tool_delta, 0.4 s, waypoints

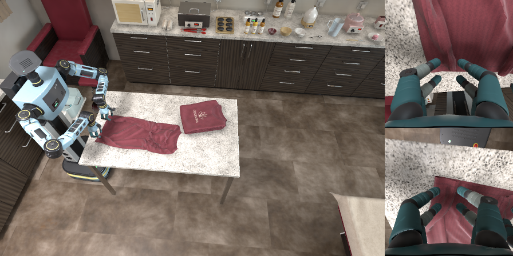R -705 1469 937, 0 100 0, -1 0 100, 29, tips 18 -23 131, 19 23 131, -19 23 131, -19 -23 131. L -656 1469 1099, 0 100 0, -19 0 -98, 30, tips 18 23 131, 19 -23 131, -19 -23 131, -19 23 131. Base. Camera 1540, 1 83 56, 100 -1 0

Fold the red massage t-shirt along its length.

R487432451499494492520t500490500i500510500m500510500r500491500 L513469452500516503519t500510500i500490500m500490500r500510500 B500500500
